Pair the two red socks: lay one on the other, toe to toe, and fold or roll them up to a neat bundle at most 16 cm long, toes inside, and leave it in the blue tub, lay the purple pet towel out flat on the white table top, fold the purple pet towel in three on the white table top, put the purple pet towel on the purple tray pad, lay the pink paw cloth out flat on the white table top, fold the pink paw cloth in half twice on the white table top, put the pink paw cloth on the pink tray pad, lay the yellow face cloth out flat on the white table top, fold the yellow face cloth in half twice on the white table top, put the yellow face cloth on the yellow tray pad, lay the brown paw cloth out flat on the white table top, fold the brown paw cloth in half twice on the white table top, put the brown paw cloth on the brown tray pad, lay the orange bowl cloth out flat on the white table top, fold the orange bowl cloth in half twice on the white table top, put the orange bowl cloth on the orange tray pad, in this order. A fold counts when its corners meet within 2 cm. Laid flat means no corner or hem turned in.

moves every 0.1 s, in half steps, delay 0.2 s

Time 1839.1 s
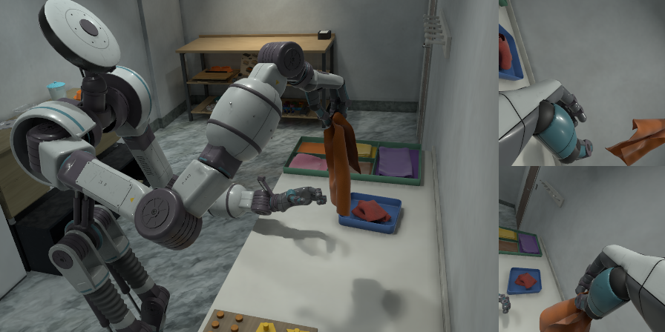C527 R548612535519598511585479547000t522550652i528569654m505566653e448634457 L538700578524463410403500474036t521471653i530414655m506414654e398734667

L508490478500502500500i500499500
L512484465500504500500
L517482456502504500500t500501500m500499500
L520478450502504500500
L519476446502506502500
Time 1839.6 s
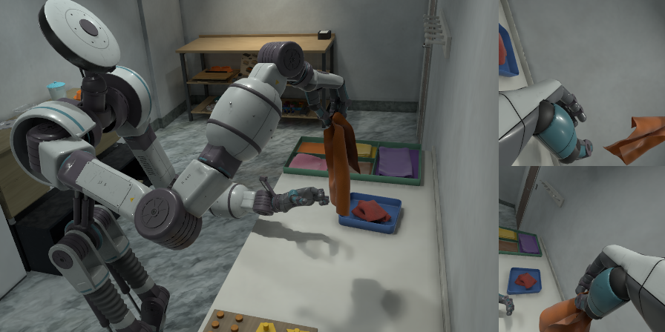C527 R548612535519598511585479547000t522550652i528569654m505566653e448634457 L540698572522463410403500476037t521471653i530413655m506414654e403733665

L519476446502506502500
L521476448502506502500i500499500
L521476446502506500500
L521476446502506500500m500499500
L519476446502506502500
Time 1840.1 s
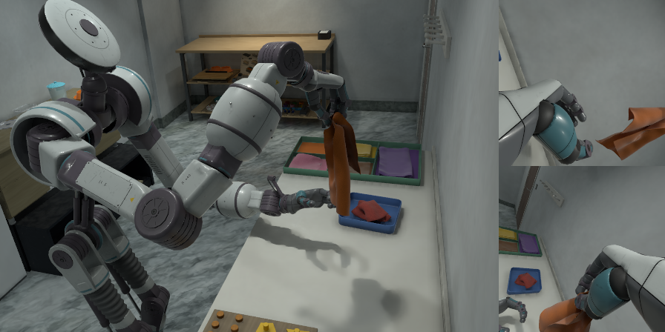C527 R548612535519598511585479547000t522550652i528569654m505566653e448634458 L546691558517464408402500482038t521471653i530413655m506413654e416730662

L519476446502506502500
L518478450502504500500
L516480453502504500500t500501500
L514482461
L510486474502502502500
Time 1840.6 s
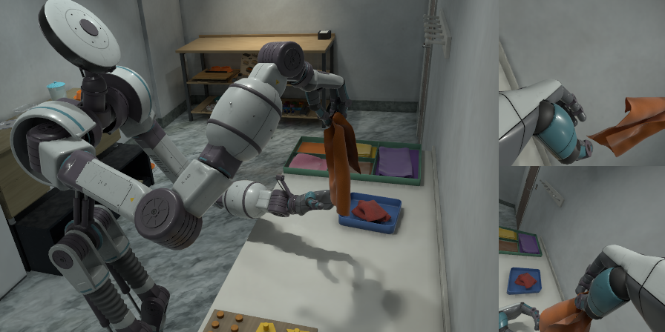C527 R548612535518598511585479547000t522550652i528569654m505566653e448634458 L550686544512465407401500487039t521471653i530412655m506412654e428726656

L504494485
L501498496
hold
hold
L501496496
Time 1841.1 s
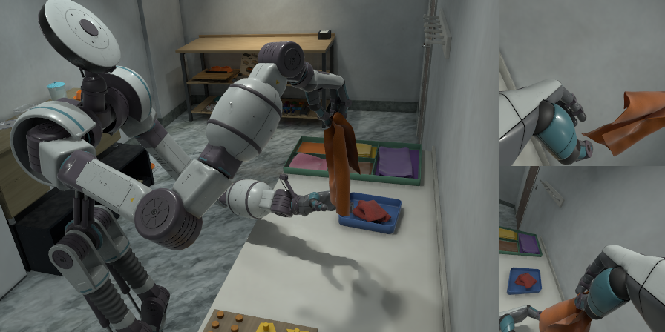C527 R548612535519598511585479547000t522550652i528569654m505566653e448634457 L551684540512466407401500487040t521472653i530412655m506412654e432725655

L502494489
L503492483
L504492477
L506490475
L505490473
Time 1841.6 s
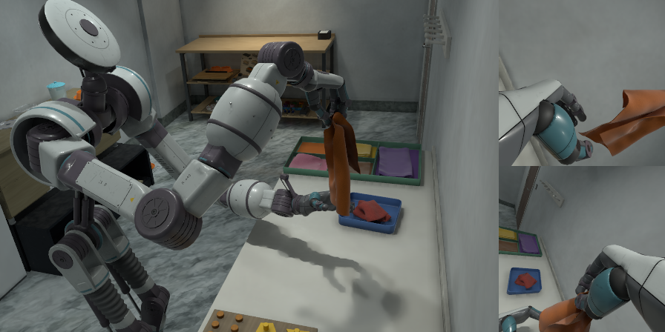C527 R548612535519598511585479547000t522550652i528569654m505566653e448634457 L552682537512466407401500487040t521472653i530412655m506412654e433724653

L503490473
L504490475t500499500i500501500m500501500
L505490481
L504494485
hold
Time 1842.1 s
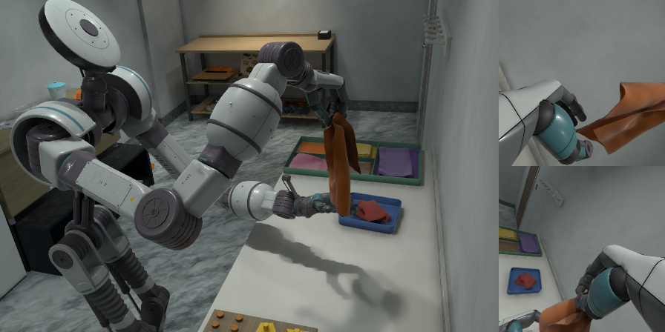C527 R548612535519598511585479547000t522550652i528569654m505566653e448634458 L553680530512466407401500488039t521472653i530413655m506413654e436723648

L500500498
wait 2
Lt500499500i500502500m500501500
Lm501500500
Lt501495499i500504499m500501500
Lt500498500i500501500m500502500
Lt500497500i500503500m500501500
Lt500501500i500500501
Lt500498500i500502500m500503500
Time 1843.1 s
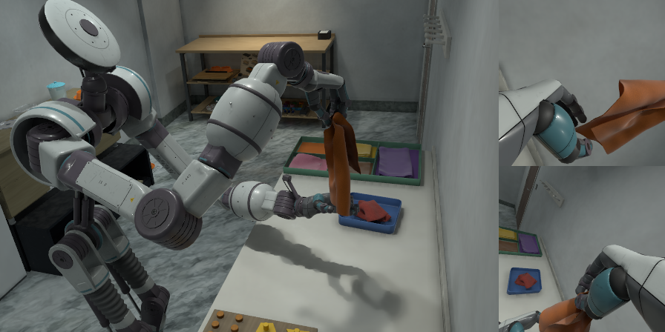C527 R548612535519598511585479547000t522550652i528569654m505566653e448634457 L554679529512466407401500487032t522468653i529417655m506415654e436723647

Lt500498500i500502499m500501500
Lt500493499i500505499m500502500
Lt500499500i501500500m500501500
Lt500499500i500501500
Lt500497500i500503500m500502500
Lt500500501i500502500
Lt500501500i500499500m500500501
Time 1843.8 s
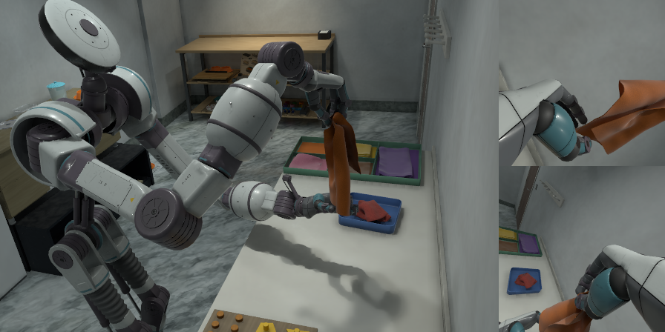C527 R548612535519598511585479547000t522550652i528569654m505566653e448634457 L554679529512466407401500487025t522464653i530420654m506417654e436723647

Lt500496499i500502499m500502499
Lt500499500i500499500m500502500
Lt500498500i500501500m500501500
Lt500495499i500503500m500501500
Lt500501500i500499500m500501500
Lt500499500i500501500m500504500
Lm500501500
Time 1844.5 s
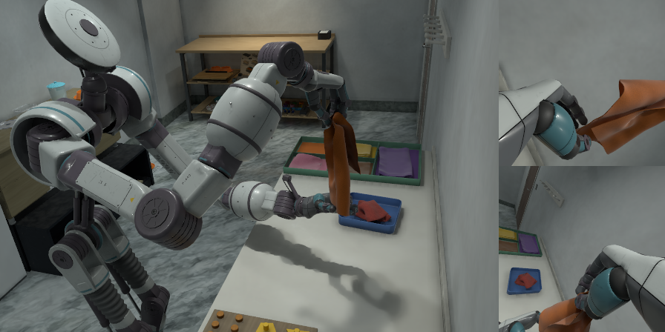C527 R548612535519598511585479547000t522550652i528569654m505566653e448634457 L554679529512466407401500487018t522460652i530423654m506420654e436723647

Lt500502501i500499501
Lm499500500
Lt500497500i500501500m500502500
Lt500499500m500501500
Lt500498500
Lt500495499i500504499m500501500
Lt500498500i500502500m500503500
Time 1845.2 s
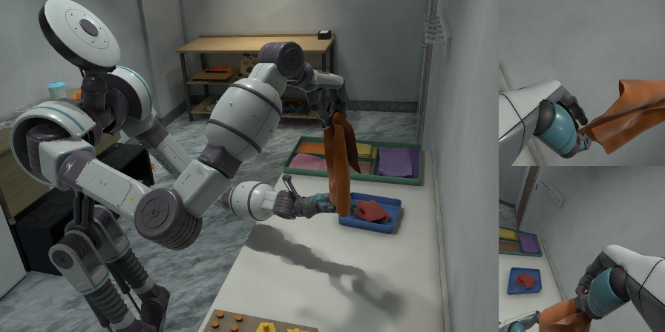C527 R548612535519598511585479547000t522550652i528569654m505566653e448634457 L554679529512466407401500487017t522460653i530423654m506423654e436723647

Li500500501m500501500
Lt500496499i500502500m500501500
Lt499500500i500501500m500502500
Lt500498499i500502499m500501500
Lt500502501i500500501
Lt500499501i500503501m500503501
Lt500499500i500501500m500501500
